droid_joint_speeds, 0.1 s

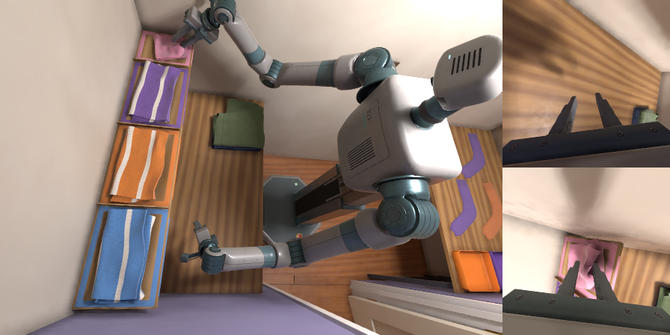R joints 39 25 6 101 18 -99 86, 749 -476 428, 67 -12 -73, -74 -3 -67, 32. L joints 18 11 3 91 39 -94 26, 625 231 127, 25 -47 -85, 32 -79 53, 46. Torso joints 939. Base. Camera 584 338 1202, -16 -35 -92, -98 -1 17

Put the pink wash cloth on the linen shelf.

[-0.22, -0.01, 0.14, 0.36, 0.02, 0.10, 0.04, 0.75, 0.00, 0.00, 0.00, 0.00, 0.00, 0.00, 0.00, 0.64, 0.000, 0.000, 0.000, 0.00]
